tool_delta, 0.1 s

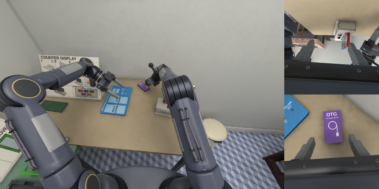R 44 591 655, -37 82 43, 75 0 66, 76. L -127 482 471, 76 61 -21, 27 0 96, 76. Base. Head 2 47. Camera 1467, 0 73 68, 100 0 0

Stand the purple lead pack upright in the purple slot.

R493500522500500500500 L500500500500500500500 B500500500
